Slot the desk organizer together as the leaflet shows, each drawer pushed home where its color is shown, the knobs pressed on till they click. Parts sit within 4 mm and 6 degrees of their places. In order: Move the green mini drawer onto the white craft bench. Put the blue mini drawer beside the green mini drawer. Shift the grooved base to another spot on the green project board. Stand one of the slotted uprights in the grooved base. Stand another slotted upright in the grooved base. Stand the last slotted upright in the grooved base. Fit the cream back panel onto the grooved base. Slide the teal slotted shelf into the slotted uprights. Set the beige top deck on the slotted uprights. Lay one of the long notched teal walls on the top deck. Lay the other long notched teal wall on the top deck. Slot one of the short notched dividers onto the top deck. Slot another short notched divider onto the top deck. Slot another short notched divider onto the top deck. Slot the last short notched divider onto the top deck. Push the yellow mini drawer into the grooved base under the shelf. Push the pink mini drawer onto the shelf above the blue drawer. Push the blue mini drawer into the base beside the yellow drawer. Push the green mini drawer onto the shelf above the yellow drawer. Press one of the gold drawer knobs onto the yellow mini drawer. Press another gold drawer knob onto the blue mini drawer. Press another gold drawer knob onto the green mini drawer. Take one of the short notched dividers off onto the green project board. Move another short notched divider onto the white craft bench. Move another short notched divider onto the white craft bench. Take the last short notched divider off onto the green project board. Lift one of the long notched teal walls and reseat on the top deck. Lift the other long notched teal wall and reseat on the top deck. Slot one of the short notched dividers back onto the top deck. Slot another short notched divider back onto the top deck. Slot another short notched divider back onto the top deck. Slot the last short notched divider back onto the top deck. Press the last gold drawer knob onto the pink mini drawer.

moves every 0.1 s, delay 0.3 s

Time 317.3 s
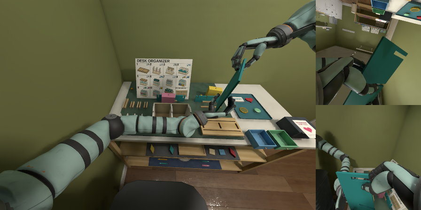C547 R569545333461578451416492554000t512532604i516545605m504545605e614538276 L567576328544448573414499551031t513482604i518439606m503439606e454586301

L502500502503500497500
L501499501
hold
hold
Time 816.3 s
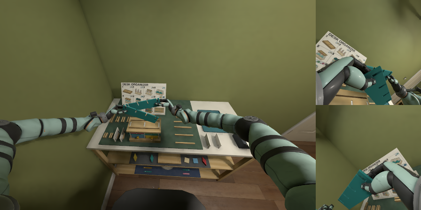C543 R498612376400500507506499600001t514532604i518546606m503546605e580579301 L452612361600500494494500400001t513468604i518455605m504454605e383567290

R501496498 L501496498
L501496499
R501496499e498498500 L501496499e501499500
R501495499e498498500 L501496499
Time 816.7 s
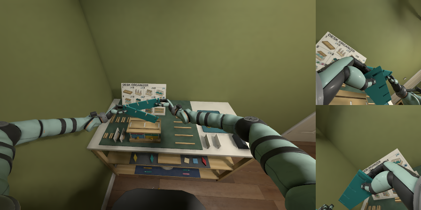C543 R498612376400500506506499600001t514532604i518546606m503546605e580579300 L452612361600500494494500400001t513468604i518455605m504454605e383568290

L501495499
R501497497
R501496498 L501496498
R501496499e498498500 Le501500500
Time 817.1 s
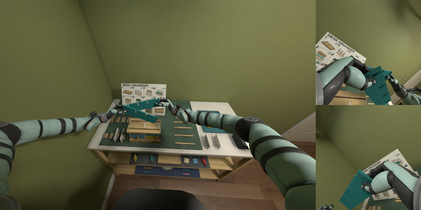C543 R498612376400500507507499600001t514532604i518546606m503546605e580579300 L452612361600500494494500400001t513468604i518455605m504454605e383568290

Re497499500 L501496499
R501497498
R501497498
Rt501514495i499489495
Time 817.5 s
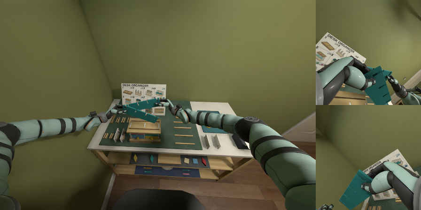C543 R498611376400500506506499600001t514532604i518546606m503546605e581579300 L452612361600500494494500400001t513468604i518455605m504454605e383567289

L502497498
hold
hold
hold
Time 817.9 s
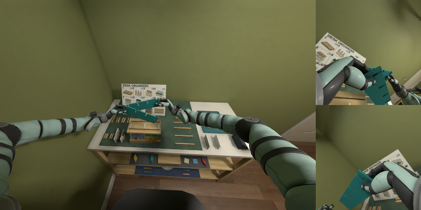C543 R498612376400500506506499600001t514532604i518546606m503546605e581579300 L452612361600500494494500400001t513468604i518455605m504454605e383568289

B500497500
B499486500
B498473500
L508496498 B497465500
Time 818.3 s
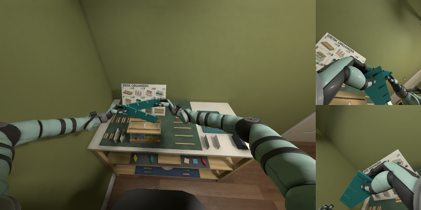C543 R498612376400500506506499600001t513532604i519545605m503546605e581579300 L452612361600500494494500400001t513468604i518455605m504454605e383568289

R510497497 B497467500
B498480500
hold
hold
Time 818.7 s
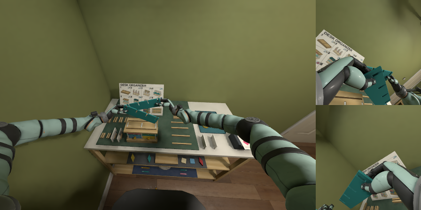C543 R500612375400501507507499600001t513532604i519545605m503546605e587579299 L454612361600500494494500400001t513468604i518455605m504454605e389568289

Rt502515494m500496498
hold
hold
hold
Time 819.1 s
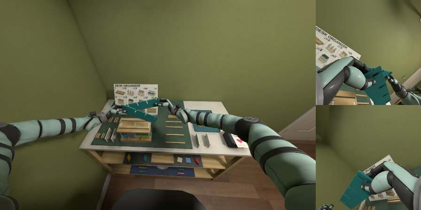C543 R496611376400499506506499600001t513532604i519545605m503546605e576579301 L450611361600501494494500400001t513468604i518455605m504454605e379568290

hold
hold
hold
R496498499 L496499499
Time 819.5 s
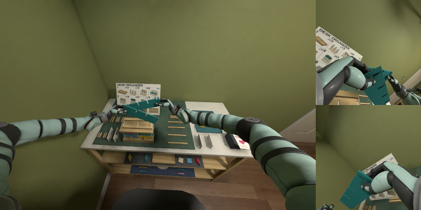C543 R499612376400500507507499600001t513532604i519545605m503546605e583579300 L453612361600500494494500400001t513468604i518455605m504454605e384568289

R499498499 L497499499
R504498498499501500500
R510498498498502499500 L503498497499499501500
R513497497497503499500 L504497496498498501500
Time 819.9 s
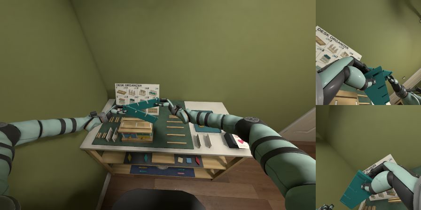C543 R498611376400500506506499600001t513532604i519545605m503546605e580579300 L452612361600500494494500400001t513468604i518455605m504454605e382568289

R514497496496503498500 L502497496498497501500
R515498496495503498500 L499497496498497502500
R515498496495504497500 L499497496497497502500
R515497496495505497500 L500497497497497501500
